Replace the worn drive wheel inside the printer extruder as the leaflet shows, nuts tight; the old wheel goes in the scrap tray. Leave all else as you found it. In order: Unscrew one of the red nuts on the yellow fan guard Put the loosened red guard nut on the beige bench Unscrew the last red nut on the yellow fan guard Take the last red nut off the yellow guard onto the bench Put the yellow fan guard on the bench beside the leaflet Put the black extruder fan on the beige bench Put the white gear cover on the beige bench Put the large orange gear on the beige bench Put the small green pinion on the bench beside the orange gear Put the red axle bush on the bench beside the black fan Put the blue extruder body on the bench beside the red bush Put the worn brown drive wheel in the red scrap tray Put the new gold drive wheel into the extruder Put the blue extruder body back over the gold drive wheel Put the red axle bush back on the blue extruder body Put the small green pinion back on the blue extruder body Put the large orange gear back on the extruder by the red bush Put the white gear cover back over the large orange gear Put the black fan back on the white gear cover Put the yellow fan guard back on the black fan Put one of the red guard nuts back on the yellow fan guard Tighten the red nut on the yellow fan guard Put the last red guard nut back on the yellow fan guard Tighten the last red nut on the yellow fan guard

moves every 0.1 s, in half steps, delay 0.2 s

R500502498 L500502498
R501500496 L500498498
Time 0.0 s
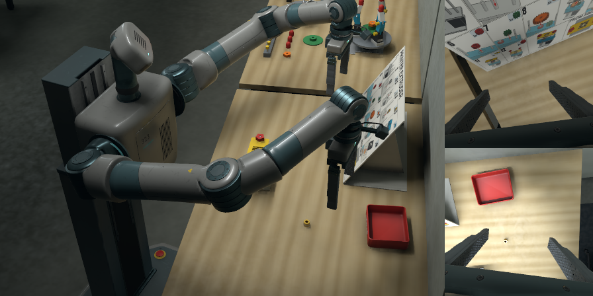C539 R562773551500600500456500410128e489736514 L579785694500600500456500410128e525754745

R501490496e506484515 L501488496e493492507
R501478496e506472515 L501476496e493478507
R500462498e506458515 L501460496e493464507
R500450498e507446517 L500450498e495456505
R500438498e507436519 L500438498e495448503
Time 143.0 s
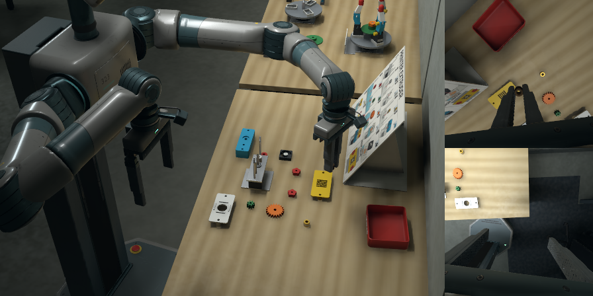C539 R450739522500600500461500408128e390697465 L563785585500600500433500426017e531727662

B552500500
B551500501
B547499501
B541498501
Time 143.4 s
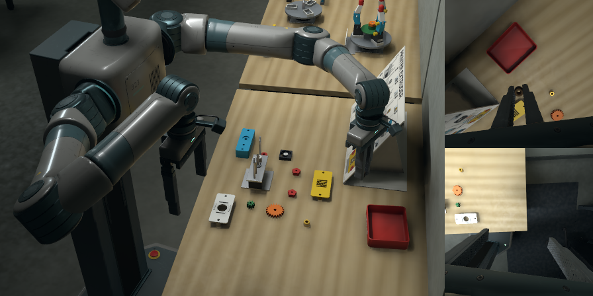C539 R470739514500600500461500408128e408697457 L583785577500600500433500426017e551727654

L489496496 B533499500
B524499500
B513500499
hold
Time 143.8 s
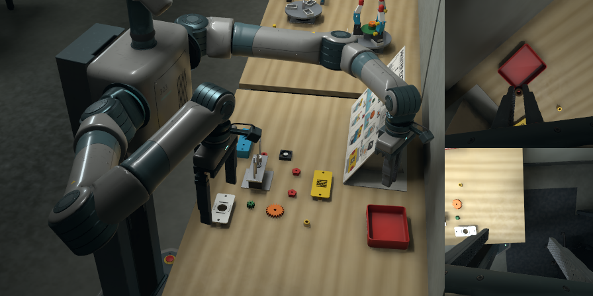C539 R486739507500600500461500408128e423697449 L599786570499600500433500426017e567727647

hold
hold
hold
hold
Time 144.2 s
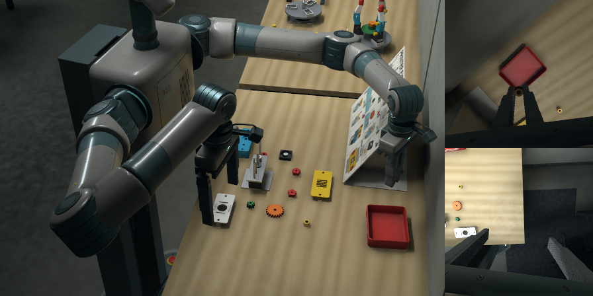C539 R486739507500600500461500408128e425697448 L599785570500600500433500426017e570726646

hold
hold
hold
hold
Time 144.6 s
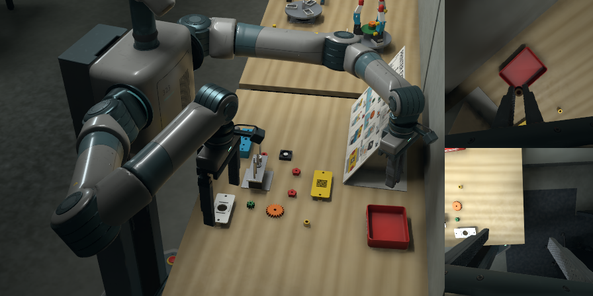C539 R487739507500600500461500408128e425697448 L600786569499600500433500426017e570727646

hold
hold
R497502497 L497512497
L496524499
L494548499
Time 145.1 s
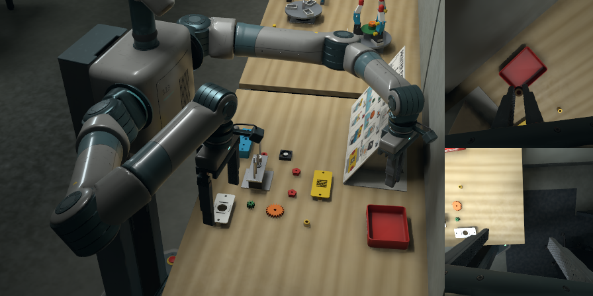C539 R487739507500600500461500408128e425697448 L600785569500600500433500426017e570727646

L494566499
L494582499
L496582499
L496570499
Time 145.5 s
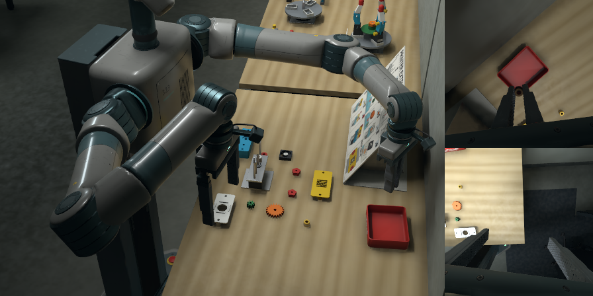C539 R487739507500600500461500408128e425697448 L599792569499600500433500426017e569730646

L498550500
hold
hold
hold
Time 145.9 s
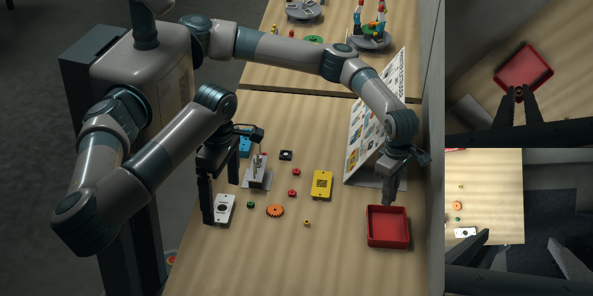C539 R487739507500600500461500408128e425697448 L599804569499600500433500426017e568737646

hold
hold
L496502499
L494500499
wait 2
L496500499
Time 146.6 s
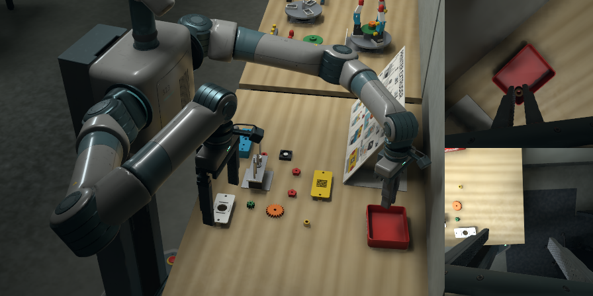C539 R487739507500600500461500408128e425697448 L599805569500600500433500426017e568738646

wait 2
L494510501
L491520502
L489540504
L489556502e498526520
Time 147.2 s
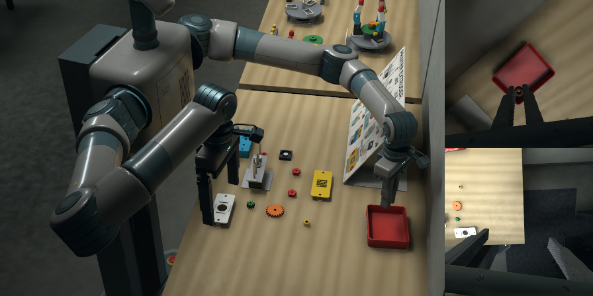C539 R487739507500600500461500408128e425697448 L599805569500600500433500426017e568738646

L489568502
L492572500
L494566501500500498500
L498552500
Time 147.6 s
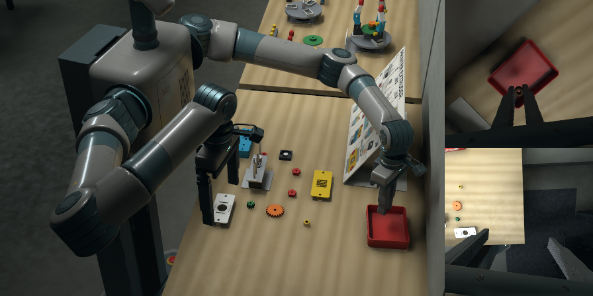C539 R487739507500600500461500408128e425697448 L597814570500600500433500426017e568742647

L498540500
L498528500
hold
hold
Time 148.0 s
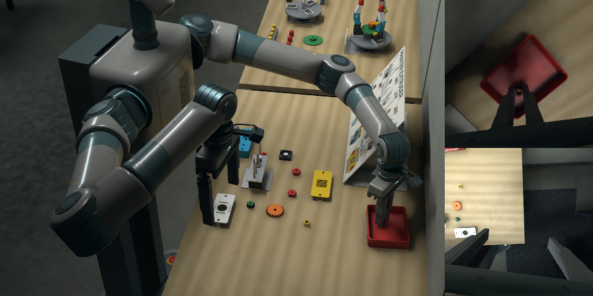C539 R487739507500600500461500408128e425697448 L597823570500600500433500426017e567747647

hold
L496502499500500500525
hold
hold
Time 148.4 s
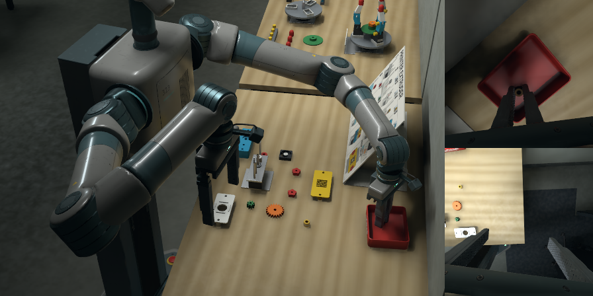C539 R487739507500600500461500408128e425697448 L597825570500600500433500426017e566749647

hold
L498498498
L498488498
L496472499
L486444499500506500500
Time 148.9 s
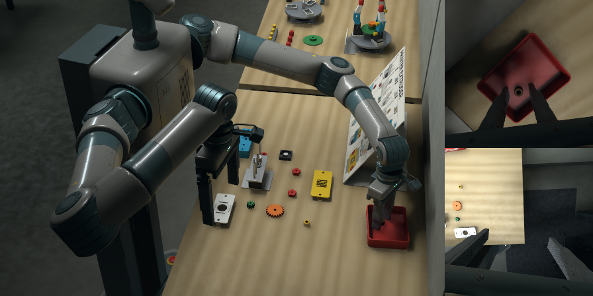C539 R487739507500600500461500408128e425697448 L597825570500600500433500426042e566749647

L471422500500514500500
L441416500500532500500e515458536
L410428501502550500500
L385454502502564500500
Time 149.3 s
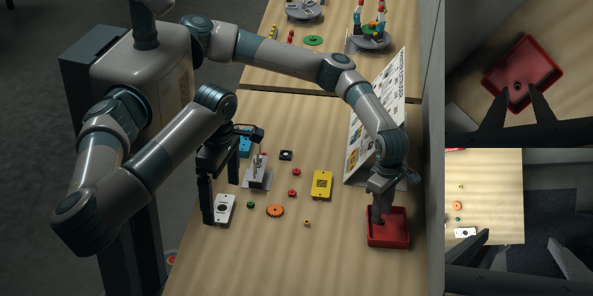C539 R487739507500600500461500408128e425697448 L595818570500600500431500428042e567745648

L369478503502574502500
L362494504502578502500
L360502503502580502500
L360506503502578502500e499506512
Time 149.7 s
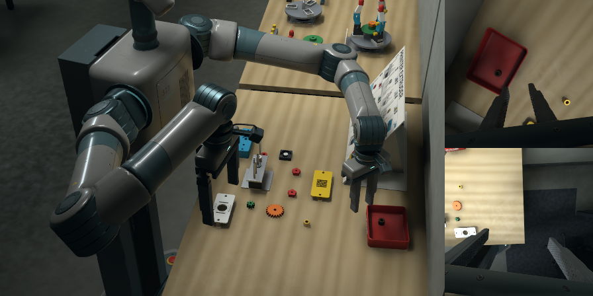C539 R487739507500600500461500408128e425698448 L579808571501600500411501454042e569740652

L365516502502576502500
L387536501502562502500
L416558501502546502500
L451562500502528502500
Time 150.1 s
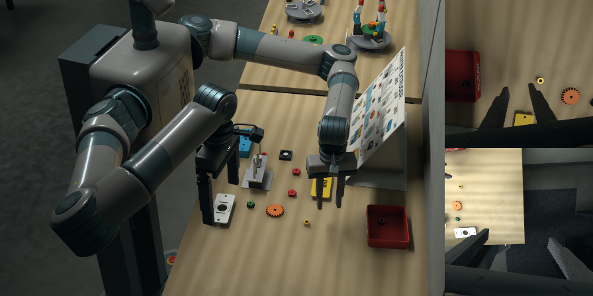C539 R487739507500600500461500408128e425697448 L556808572501600500400501499042e569741652

L476552499
L490532500
hold
hold
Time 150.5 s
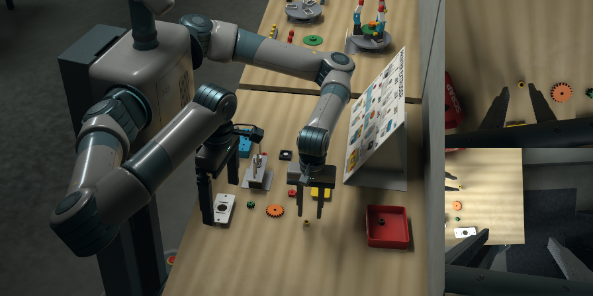C539 R487739507500600500461500408128e425697448 L545817572500600501402500520042e567747650

hold
hold
L497508497
L497516497
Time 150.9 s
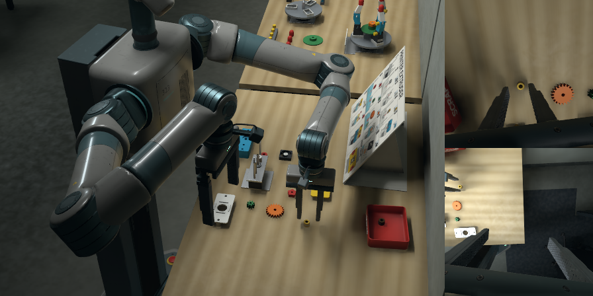C539 R487739507500600500461500408128e425697448 L545819572500600501402500520042e567748650

L494528499
L492536498
L492534498
L495526497
